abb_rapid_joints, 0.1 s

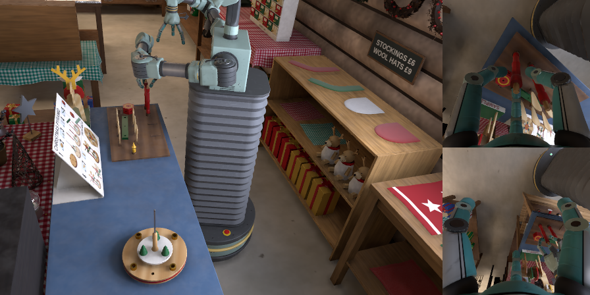R joints 126 77 -100 123 -119 134 89, 334 -390 339, 0 0 -100, 0 100 0, 142, tips 0 -82 147, 71 41 147, -71 41 147. L joints 83 -7 -87 81 -134 114 -135, 441 -138 164, -1 0 -100, -100 8 1, 37, tips 0 27 147, 23 -13 147, -23 -13 147. Torso joints 456. Base. Camera 124 1620 1066, -6 -81 -59, -99 0 10
T_ROB_R: MoveAbsJ [125.8,77.1,-100.5,123.3,-119.5,134.2,88.5], vmax, fine, tool0;
T_ROB_R: g_MoveTo 142.1;
T_ROB_R: Set_thumb [0.0,-81.8,146.7];
T_ROB_R: Set_index [70.8,40.8,146.7];
T_ROB_R: Set_middle [-70.8,40.8,146.7];
T_ROB_L: MoveAbsJ [83.4,-7.2,-86.8,80.9,-134.4,113.6,-134.5], vmax, fine, tool0;
T_ROB_L: g_MoveTo 36.7;
T_ROB_L: Set_thumb [0.0,26.6,146.9];
T_ROB_L: Set_index [22.8,-13.2,146.7];
T_ROB_L: Set_middle [-22.6,-12.9,146.6];
Set_torso [456.4];
Set_base [0.0,0.0,0.0];

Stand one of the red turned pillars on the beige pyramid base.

T_ROB_R: Set_index [70.7,40.7,146.8];
T_ROB_R: Set_middle [-70.7,40.7,146.8];
T_ROB_L: g_MoveTo 27.4;
T_ROB_L: Set_thumb [0.0,20.6,146.9];
T_ROB_L: Set_index [18.8,-10.2,146.7];
T_ROB_L: Set_middle [-18.7,-10.9,146.6];
Set_base [-0.1,0.0,0.0];
